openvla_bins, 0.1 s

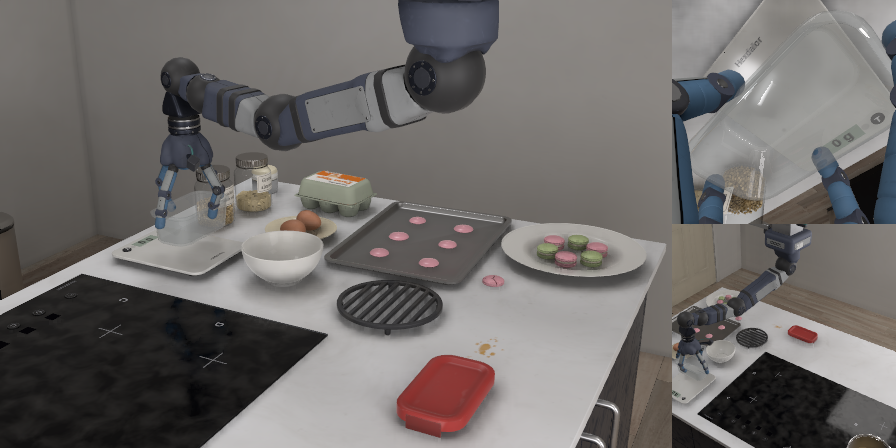R -278 -31 1637, 1 94 35, -88 -16 45, 78, tips 0 -49 146, 91 0 144, 0 46 146, -93 0 144. Base. Camera 651, -1 -94 -35

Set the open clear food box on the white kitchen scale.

128 128 128 128 128 128 109 128 128 128 128 128 128 128 128 128 128 128 128 128 128 128
